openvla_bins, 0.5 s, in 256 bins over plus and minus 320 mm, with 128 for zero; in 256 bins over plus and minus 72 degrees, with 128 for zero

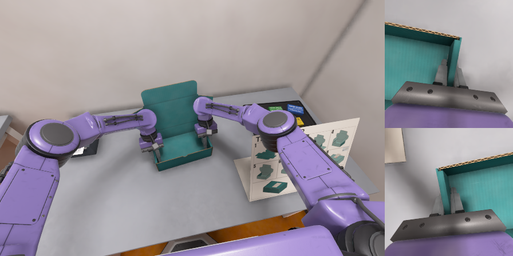R 73 84 829, 11 84 53, -95 24 -18, 14. L -165 144 784, 11 84 53, -95 25 -19, 14. Base. Head -9 53. Camera 740, 0 -60 -80

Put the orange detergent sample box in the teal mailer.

128 110 105 147 123 131 81 127 110 105 146 123 131 81 128 128 128 128 128
